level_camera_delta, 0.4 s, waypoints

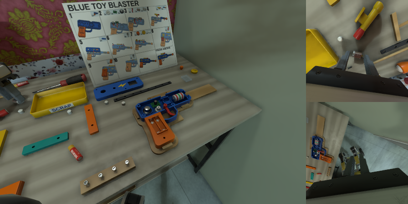R 322 41 138, 0 100 0, 89 0 -46, 15. L -494 300 325, 0 100 0, -97 0 23, 44. Base. Head 12 45. Camera 328, 0 71 71, 100 0 0

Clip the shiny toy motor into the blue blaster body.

R500500500 L500504500500500500500 B500500500
